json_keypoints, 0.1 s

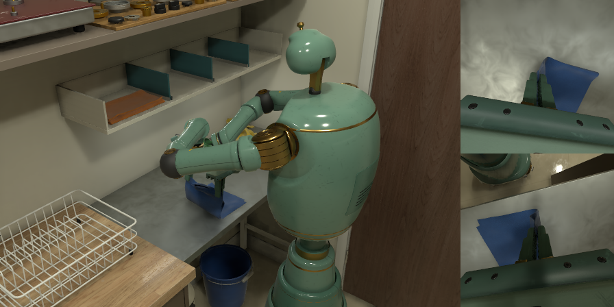R 335 129 970, 0 13 -99, -1 99 13, 5. L 484 131 988, 14 13 -98, 0 -99 -14, 4. Base. Camera -584 1234 1919, 54 -69 -48, -79 -61 -1
{"right": {"points": [334.8, 113.3, 1089.0, 334.7, 116.5, 968.4, 334.6, 141.7, 971.7]}, "left": {"points": [467.2, 115.2, 1105.9, 483.8, 119.4, 986.5, 483.8, 143.4, 989.8]}, "base": [0.0, 0.0, 0.000]}

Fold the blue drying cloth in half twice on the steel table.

{"right": {"points": [330.0, 122.7, 1089.5, 329.9, 126.7, 968.9, 329.8, 150.9, 972.2]}, "left": {"points": [463.1, 123.8, 1105.4, 479.5, 129.6, 986.2, 479.5, 150.8, 989.1]}, "base": [3.6, -9.1, 0.000]}
